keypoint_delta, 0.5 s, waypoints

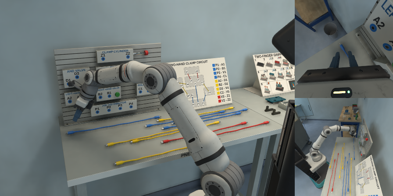R -341 515 1051, -46 89 4, 10 0 100, 27. Base. Camera 606, 0 37 93, 100 0 0

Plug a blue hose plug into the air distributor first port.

R486504505502501495499501495 B500500500
